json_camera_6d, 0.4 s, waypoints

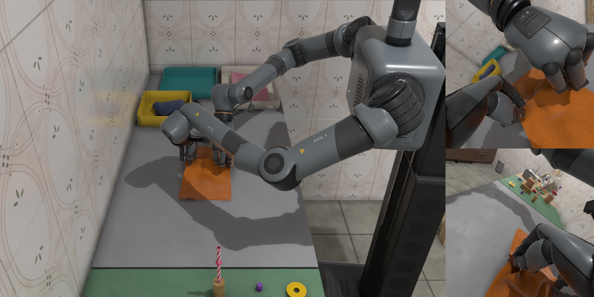R 13 46 1435, 0 81 58, -10 58 -81, 0, tips 15 39 124, 24 51 125, 6 52 125, -13 47 121. L -107 37 1447, 0 81 58, -11 58 -81, 0, tips 17 -42 121, 24 -56 124, 6 -57 124, -13 -52 121. Base. Camera 1734, 0 -82 -58
{"right": {"position": [0.013, 0.046, 1.435], "rotation": [0.995, 0.055, -0.085, -0.101, 0.578, -0.809], "gripper": 0.000, "thumb": [0.015, 0.039, 0.124], "index": [0.024, 0.051, 0.125], "middle": [0.006, 0.052, 0.125], "ring": [-0.013, 0.047, 0.121]}, "left": {"position": [-0.107, 0.037, 1.447], "rotation": [0.994, 0.063, -0.088, -0.108, 0.581, -0.807], "gripper": 0.000, "thumb": [0.017, -0.042, 0.121], "index": [0.024, -0.056, 0.124], "middle": [0.006, -0.057, 0.124], "ring": [-0.013, -0.052, 0.121]}, "base": [0.000, 0.000, 0.000]}

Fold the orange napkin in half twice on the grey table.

{"right": {"position": [0.014, 0.032, 1.424], "rotation": [0.995, 0.054, -0.087, -0.102, 0.579, -0.809], "gripper": 0.000, "thumb": [0.021, 0.072, 0.109], "index": [0.022, 0.032, 0.116], "middle": [0.006, 0.043, 0.121], "ring": [-0.012, 0.047, 0.121]}, "left": {"position": [-0.106, 0.022, 1.437], "rotation": [0.994, 0.062, -0.088, -0.108, 0.575, -0.811], "gripper": 0.000, "thumb": [0.020, -0.064, 0.111], "index": [0.023, -0.043, 0.118], "middle": [0.006, -0.050, 0.120], "ring": [-0.013, -0.052, 0.121]}, "base": [0.000, 0.000, 0.000]}
